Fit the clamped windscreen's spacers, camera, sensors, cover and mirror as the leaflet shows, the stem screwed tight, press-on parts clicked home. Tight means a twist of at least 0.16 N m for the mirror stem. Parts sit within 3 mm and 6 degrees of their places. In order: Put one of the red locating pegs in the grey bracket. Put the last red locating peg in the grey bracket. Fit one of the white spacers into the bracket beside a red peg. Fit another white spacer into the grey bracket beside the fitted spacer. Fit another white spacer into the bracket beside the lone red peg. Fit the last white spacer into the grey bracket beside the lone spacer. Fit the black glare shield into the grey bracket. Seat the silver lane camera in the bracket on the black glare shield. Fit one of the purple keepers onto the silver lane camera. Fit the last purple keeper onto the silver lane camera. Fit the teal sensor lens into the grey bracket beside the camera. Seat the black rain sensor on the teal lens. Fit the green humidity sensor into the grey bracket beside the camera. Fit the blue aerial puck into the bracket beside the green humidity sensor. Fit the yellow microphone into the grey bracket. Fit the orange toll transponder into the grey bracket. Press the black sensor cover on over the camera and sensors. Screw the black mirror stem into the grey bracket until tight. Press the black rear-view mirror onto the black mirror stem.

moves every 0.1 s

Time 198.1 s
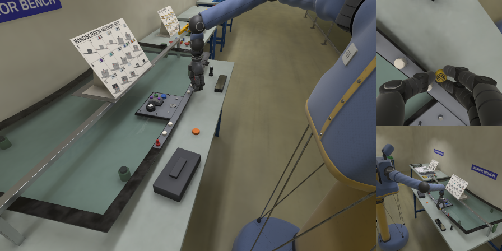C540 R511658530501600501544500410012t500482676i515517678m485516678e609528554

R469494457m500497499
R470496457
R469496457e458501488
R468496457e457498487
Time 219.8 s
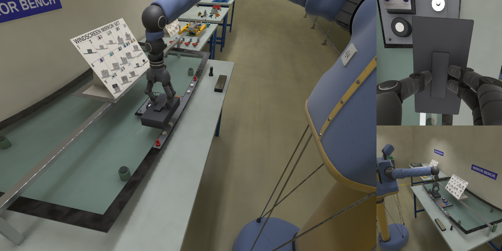C540 R467635458501600499595499468028t500475676i515525678m485525678e543505520

R485499552501499501500e517509516
R485499551501499501500e514504512
R485498551501498501500e511502509
R485498551e508503507
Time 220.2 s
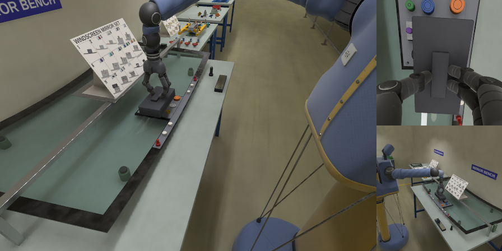C540 R460636481501600500596499471028t500475676i515525678m485525678e549507526

R485500550500499500500e507504506
R485501548500499500500e503505503
R486504545501498501500e500506501
R490508532e498508500
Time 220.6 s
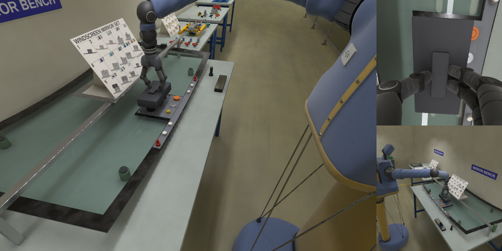C540 R454638501501600499596499473028t500475676i515525678m485525678e551508528

R495514519e496511499
R499518508
R500518501
R501511498
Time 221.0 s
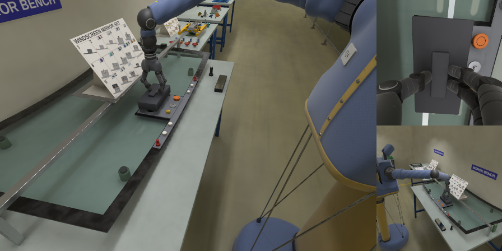C540 R453646504501600500596499473028t500475676i515525678m485525678e550513528

R501502498
hold
hold
hold
hold
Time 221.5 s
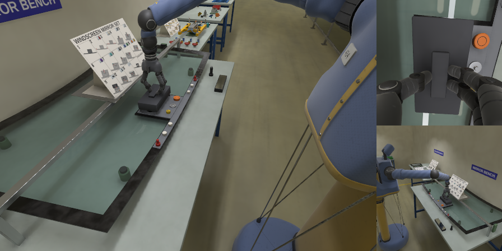C540 R453646504500600500596500473028t500475676i515525678m485525678e550513528

R500499499
R499500499500501500500
R500501499
R501503499
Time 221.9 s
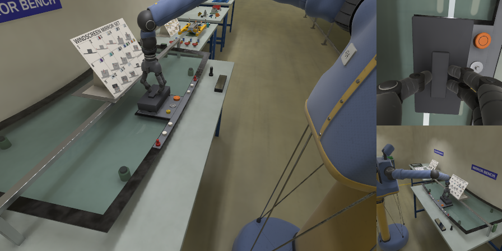C540 R453647504500600500596500472028t500475676i515525678m485525678e550514527

R501504499
R501503498
R501503498
R501503498
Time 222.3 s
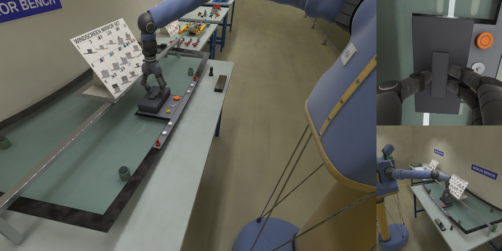C540 R453650504500600500596500472028t500475676i515525678m485525678e549515527

R501503499
R501503499
R501504499
R500505498
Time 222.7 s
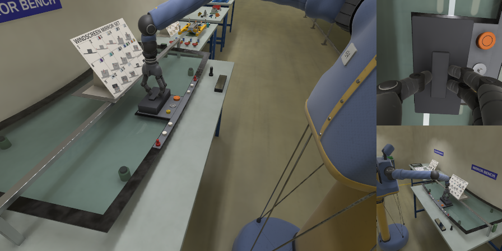C540 R453652504500600500596500472028t500475676i515526678m485526678e549516527

R500506498
R500498499
hold
hold
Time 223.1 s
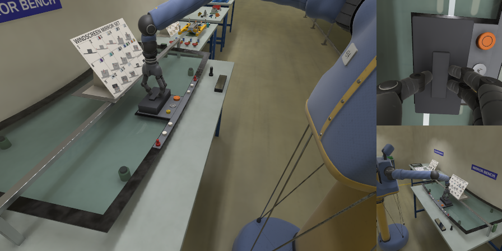C540 R453652505500600500596500472028t500476676i515526678m485526678e549517527

hold
hold
hold
R501497499
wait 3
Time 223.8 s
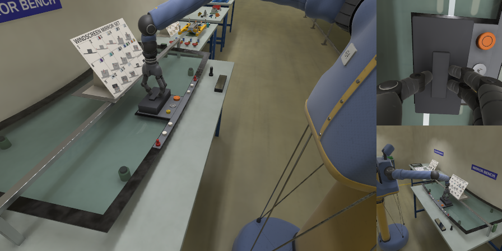C540 R453651505500600500596500472028t500475676i515526678m485526678e549516527

hold
R501498499t500507498i500493499m500493499
Rt500501500i500499500m500499500
Rt500499500i500501500m500501500
Rt500497500i500503500m500503500
Rt500496499i500504499m500504499
R501499498m500504500
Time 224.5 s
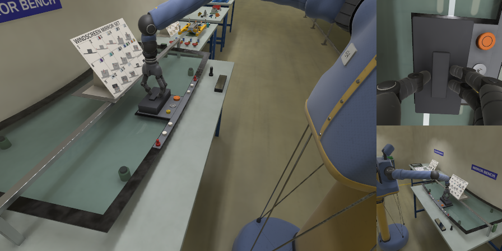C540 R453651505500600500596500472036t500471676i515530678m485530678e549516527

Rt500496500i500502500m500502500
hold
R502494501501499500500t500497500
R506487505501498499500t500498500
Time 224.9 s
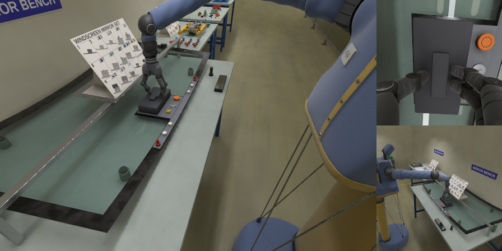C540 R453650505500600501596500473041t500468676i515532678m485531678e549516527

R513483514501497500500
R524484526501495500500
R533489537501494500500
R535493541500493500500e533496520
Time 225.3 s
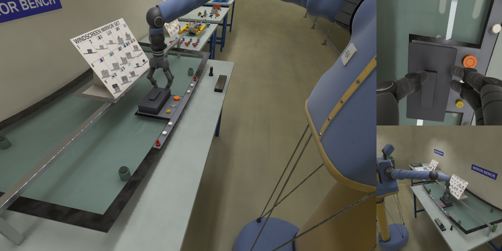C540 R464645517500600502598500480042t500467676i515532678m485531678e559513534

R536496542500493500500e534496519
R536498541500493499500e536507520
R535499541500493499500e539515521
R536500542500493500500
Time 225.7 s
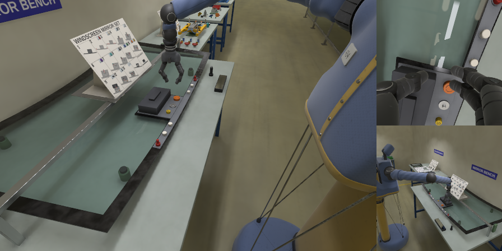C540 R478645535500600501600500491042t500467676i515532678m485531678e576514543

R536499542500493500500
R537499542501493500500
R536499541501493500500
R536499541500493500500e529502509
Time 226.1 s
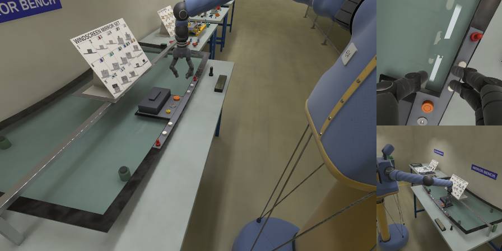C540 R494646554500600501600500501042t500467676i515532678m485531678e593516549

R535499542500493499500e530508509
R535499541501493500500e532514509
R537500542501493500500
R537499542500493500500
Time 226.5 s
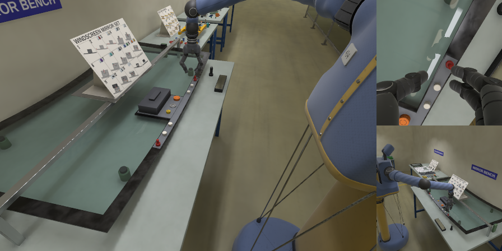C540 R509646572500600501599500512042t500467676i515532678m485531678e608519553

R536499541500493500500
R536499542501493500500
R535499541501493500500
R536499541501493500500e517504502
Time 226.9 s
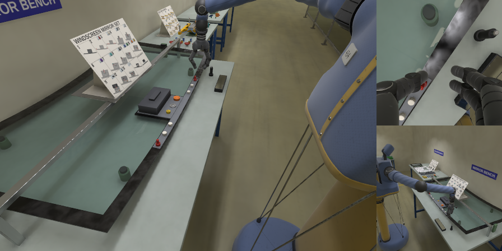C540 R524646590500600501598500522042t500467676i515532678m485531678e620522555

R536500541501493500500
R536501542501493500500
R536502541501494499500e510510501
R534503539501494500500
